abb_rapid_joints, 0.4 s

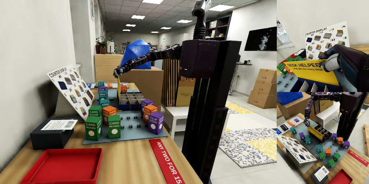R joints 67 73 -85 100 151 -15 -9, 525 -206 190, 9 86 -50, 99 -6 8, 0, tips 13 34 103, 20 43 105, 5 43 105, -9 36 47, -18 35 43. Torso joints 754. Base. Camera 583 772 386, -21 -93 -30, -98 21 4
MoveAbsJ [66.6,73.0,-85.3,100.1,150.6,-15.5,-8.7], vmax, fine, tool0;
g_MoveTo 0.0;
Set_thumb [12.8,33.8,103.4];
Set_index [20.0,43.1,105.2];
Set_middle [5.3,42.9,104.5];
Set_ring [-8.8,36.3,46.7];
Set_little [-18.3,34.7,42.5];
Set_torso [753.6];
Set_base [0.0,0.0,0.0];

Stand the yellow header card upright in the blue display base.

MoveAbsJ [58.7,72.1,-77.5,98.3,150.0,-16.9,-9.9], vmax, fine, tool0;
Set_thumb [16.2,66.9,83.4];
Set_index [15.0,24.2,94.2];
Set_middle [3.3,25.8,93.4];
Set_ring [-8.9,36.5,46.3];
Set_little [-17.7,33.9,43.3];
Set_base [-0.1,0.2,0.0];
